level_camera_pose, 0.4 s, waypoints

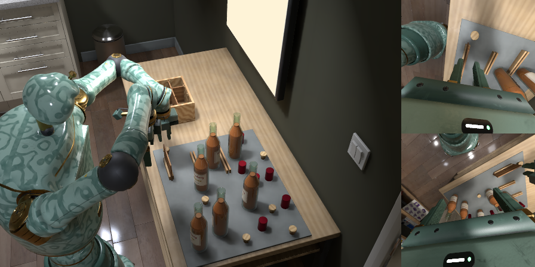R -175 980 948, 0 100 0, -2 0 100, 110. L -157 1182 1208, 1 100 0, 95 -1 31, 24. Base. Camera 2161, -1 69 72, 100 1 0
R456745487500600500498500600110 L461796552501600500595499531024 B500500500

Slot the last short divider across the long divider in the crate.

L461802548500600500596500528024
